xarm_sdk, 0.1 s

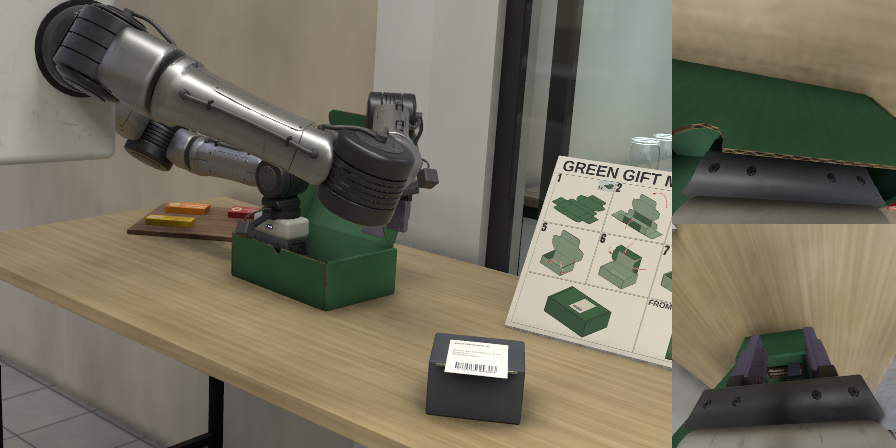R 487 -256 162, 0 0 -100, -98 -19 0, 46. L 447 0 21, 0 0 -100, -19 98 0, 69. Base. Camera -423 -1490 532, 54 81 -24, 84 -54 4
right.set_servo_cartesian([487.4, -256.0, 161.6, -180.0, -0.1, -79.1])
right.set_gripper_position(412)
left.set_servo_cartesian([447.4, -0.5, 21.4, 180.0, 0.0, -169.2])
left.set_gripper_position(628)
base.move(0.0, 0.0, 0.0)

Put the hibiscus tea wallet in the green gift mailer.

right.set_servo_cartesian([487.7, -255.8, 161.7, -179.9, -0.1, -79.1])
left.set_servo_cartesian([444.6, 0.2, 76.8, 180.1, 0.1, -169.5])
